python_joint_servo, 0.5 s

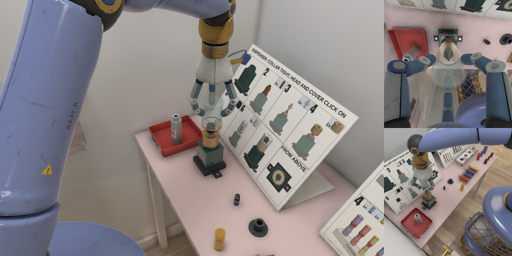R joints -46 35 -10 78 6 67 147, 472 342 212, 0 0 -100, -37 -93 0, 48, tips 0 -32 145, 29 17 146, -27 16 145. Torso joints 504. Base. Camera 223 -201 641, 26 72 -64, 94 -34 -1
arm.servo_j([-0.802, 0.618, -0.170, 1.366, 0.106, 1.167, 2.569])
arm.gripper.move(0.048)
arm.move_thumb(0.000, -0.032, 0.145)
arm.move_index(0.029, 0.017, 0.146)
arm.move_middle(-0.027, 0.016, 0.145)
torso.move(0.504)
base.move(0.000, 0.000, 0.000)

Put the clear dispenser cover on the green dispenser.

arm.servo_j([-0.804, 0.644, -0.167, 1.417, 0.113, 1.090, 2.566])
arm.gripper.move(0.034)
arm.move_thumb(0.000, -0.005, 0.133)
arm.move_index(-0.004, -0.005, 0.126)
arm.move_middle(0.005, -0.001, 0.127)
